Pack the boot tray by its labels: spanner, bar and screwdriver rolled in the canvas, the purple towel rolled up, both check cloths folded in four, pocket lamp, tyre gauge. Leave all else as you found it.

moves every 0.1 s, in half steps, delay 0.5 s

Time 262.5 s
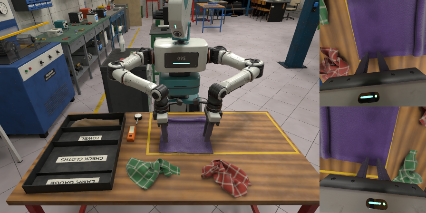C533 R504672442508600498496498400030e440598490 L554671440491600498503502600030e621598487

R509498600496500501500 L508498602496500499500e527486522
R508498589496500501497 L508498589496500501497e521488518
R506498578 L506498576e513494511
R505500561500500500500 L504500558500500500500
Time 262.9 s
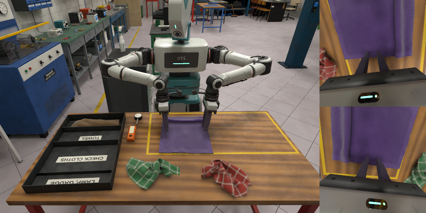C533 R506671463508599492496492400030e431595495 L556671461491599493503508600030e633596493

R504502544500500500500 L503502541
R504506527 L500504525
R503512516 L499512516
R501520511 L499520510
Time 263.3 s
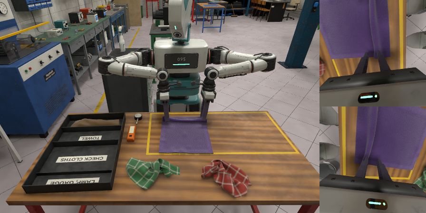C533 R508671482508599487496488401034e428593498 L558670481491599488503512599034e640594499

R499524508 L500526506
R499526508 L500530506
R502528507 L500530506
R503524505 L500524506
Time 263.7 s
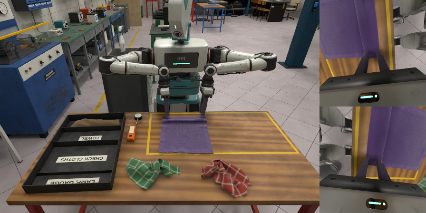C533 R509671495508599486495486401031e429592497 L558670493490599487503513599031e641594499

R501516503 L501516504
R499510502 L499508502
hold
hold
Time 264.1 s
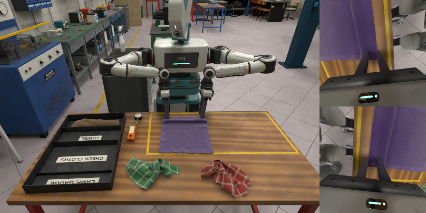C533 R509676497508599486495487401031e430595496 L558676495490599488503513599031e640598498

hold
R501502504500498500494 L501502503500500500495
R500502506500498500490 L501502504498500499490
R500502506502500501500 L500500506
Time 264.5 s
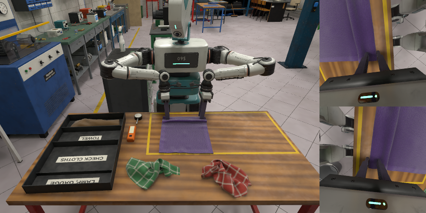C533 R509679498508599486495486401031e430598495 L558679496490599488503513599031e640600498

R500502506502500501490 L499500508500500500490
R500502506 L500500506500502500494
R501502504500500500495 L501500504501502498490
R500502506 L501498504
R500502506502500501496 L499498504500500500490
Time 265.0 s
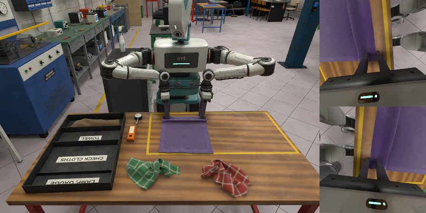C533 R509679498508599486496486401022e430598495 L558679496491599486503514599028e640600498

R500502506 L501500504500500500490
R498504506 L501502504500500500495
R498504506
R499504504500500500497 L499500502
